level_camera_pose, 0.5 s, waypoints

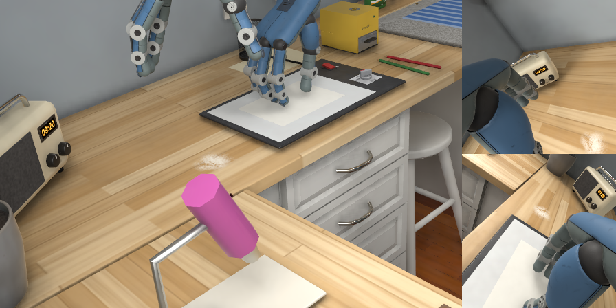R 78 561 1322, 0 100 0, -76 0 -65, 56, tips 27 34 198, 37 116 200, 7 116 200, -22 117 194. L -91 355 1035, 0 100 0, 100 0 -8, 154, tips 27 17 196, 37 -167 198, 7 -168 200, -22 -169 194. Camera 1368, -5 47 88, 99 11 0
R519640581500600500424500435056t500500500i500500500m500500500r500500500 L477589509500600500600500492154t500500500i500500500m500500500r500500500

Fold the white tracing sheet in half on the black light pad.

R520642581500600500424500435056m500499500
